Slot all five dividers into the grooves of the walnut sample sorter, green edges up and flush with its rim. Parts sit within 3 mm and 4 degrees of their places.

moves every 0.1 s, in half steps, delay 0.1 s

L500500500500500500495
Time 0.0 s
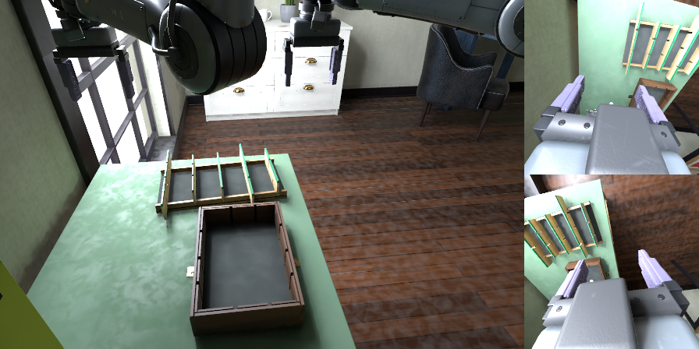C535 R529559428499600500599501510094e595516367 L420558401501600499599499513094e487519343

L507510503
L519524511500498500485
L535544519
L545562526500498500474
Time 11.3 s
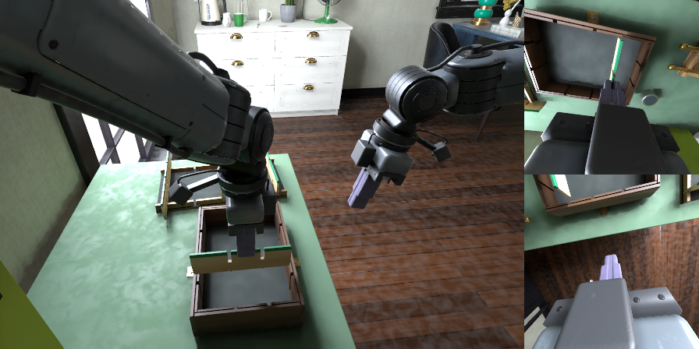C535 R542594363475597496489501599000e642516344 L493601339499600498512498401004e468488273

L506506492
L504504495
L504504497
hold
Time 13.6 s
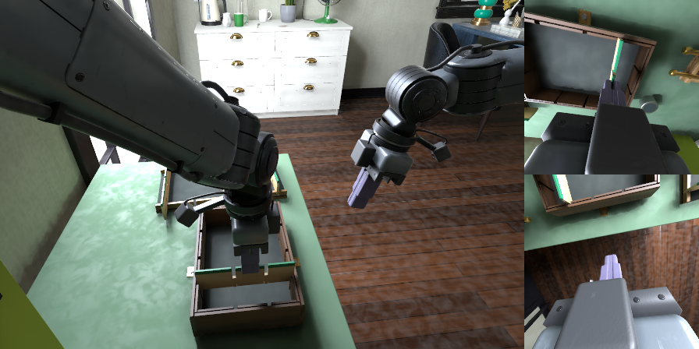C535 R542594363475597496489501599000e642516344 L495608337499600498512498401004e469491275

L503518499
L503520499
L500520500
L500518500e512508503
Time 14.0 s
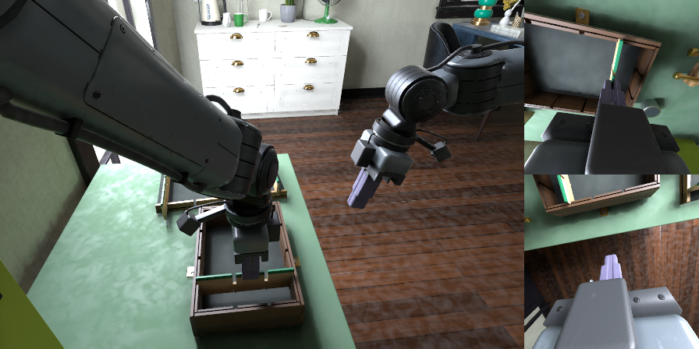C535 R542594363475597496489501599000e642516344 L495612337499600498512499401004e470493277

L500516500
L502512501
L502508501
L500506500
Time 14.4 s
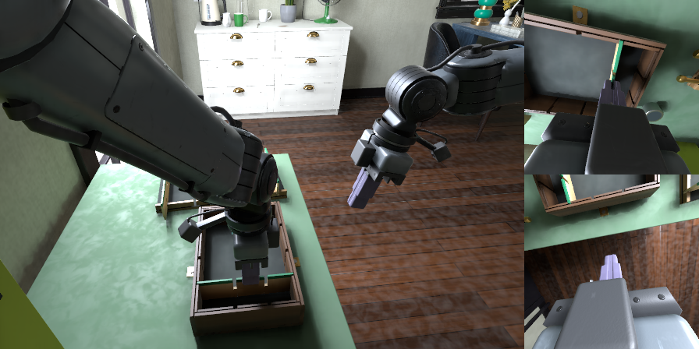C535 R542594363475597496489501599000e642516344 L495616337499600498513498401004e472495278

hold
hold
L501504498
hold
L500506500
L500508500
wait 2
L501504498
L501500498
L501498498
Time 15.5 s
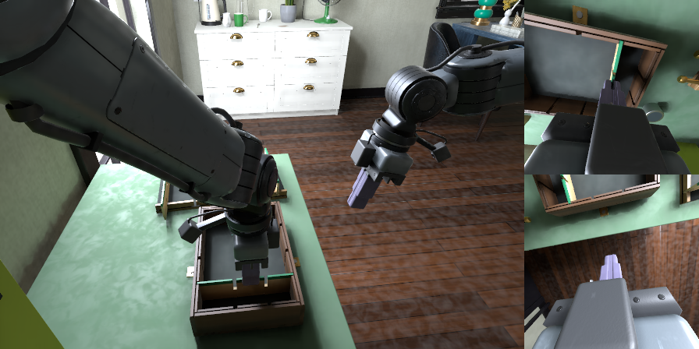C535 R542594363475597496489501599000e642516344 L495616337499600498513499401004e472495278

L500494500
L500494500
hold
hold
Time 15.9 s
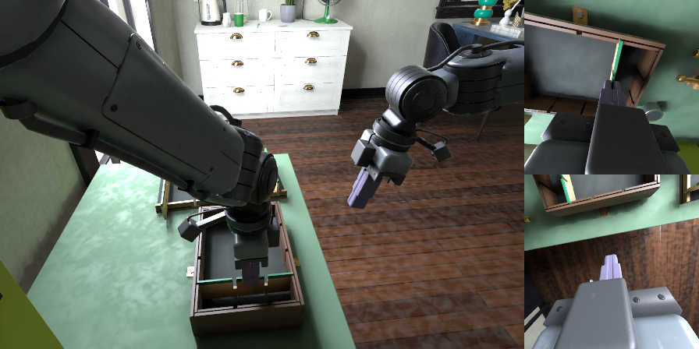C535 R542594363475597496489501599000e642516344 L495615337499600498512498401004e472495278

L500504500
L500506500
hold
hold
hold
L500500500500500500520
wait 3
